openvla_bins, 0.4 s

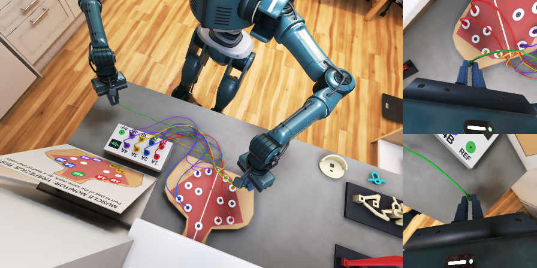R -356 -134 829, -18 54 82, -79 42 -45, 10. L 159 171 675, -1 64 77, -49 -67 55, 10. Base. Camera 1632, 6 -39 -92

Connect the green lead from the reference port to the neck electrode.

133 146 119 92 163 134 0 84 155 112 114 73 116 1 128 128 128
